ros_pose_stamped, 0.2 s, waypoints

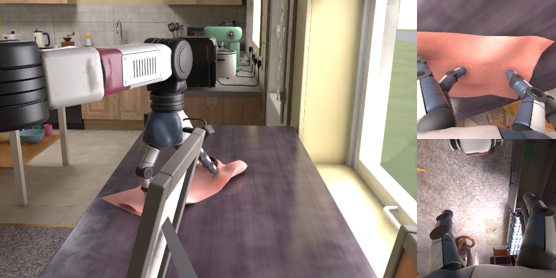R 455 72 1229, 0 0 -100, 0 100 0, 126, tips 0 -75 145, 23 74 147, 0 74 147, -23 74 147. L -150 723 1069, 0 0 -100, 80 -60 0, 74, tips 0 47 145, 23 -102 129, 0 -46 146, -23 -103 129. Camera 606 828 1382, -96 -4 -28, -4 100 1
right_pose: {position: {x: 0.4547, y: 0.0722, z: 1.2290}, orientation: {x: 0.000, y: -1.000, z: 0.000, w: 0.000}}
right_gripper: {position: 0.1261}
right_thumb: {thumb_x: 0.0000, thumb_y: -0.0753, thumb_z: 0.1451}
right_index: {index_x: 0.0230, index_y: 0.0736, index_z: 0.1467}
right_middle: {middle_x: 0.0000, middle_y: 0.0736, middle_z: 0.1467}
right_ring: {ring_x: -0.0230, ring_y: 0.0736, ring_z: 0.1467}
left_pose: {position: {x: -0.1497, y: 0.7233, z: 1.0685}, orientation: {x: -0.893, y: -0.450, z: 0.001, w: 0.000}}
left_gripper: {position: 0.0744}
left_thumb: {thumb_x: 0.0000, thumb_y: 0.0465, thumb_z: 0.1451}
left_index: {index_x: 0.0230, index_y: -0.1025, index_z: 0.1293}
left_middle: {middle_x: 0.0000, middle_y: -0.0455, middle_z: 0.1462}
left_ring: {ring_x: -0.0230, ring_y: -0.1028, ring_z: 0.1290}

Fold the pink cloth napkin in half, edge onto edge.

right_pose: {position: {x: 0.4545, y: 0.0729, z: 1.2288}, orientation: {x: 0.000, y: -1.000, z: 0.000, w: 0.000}}
left_pose: {position: {x: -0.1498, y: 0.7236, z: 1.0687}, orientation: {x: -0.893, y: -0.450, z: 0.001, w: -0.001}}
left_gripper: {position: 0.0745}
left_thumb: {thumb_x: 0.0000, thumb_y: 0.0467, thumb_z: 0.1451}
left_index: {index_x: 0.0230, index_y: -0.1024, index_z: 0.1295}
left_middle: {middle_x: 0.0000, middle_y: -0.0458, middle_z: 0.1464}
left_ring: {ring_x: -0.0230, ring_y: -0.1027, ring_z: 0.1290}
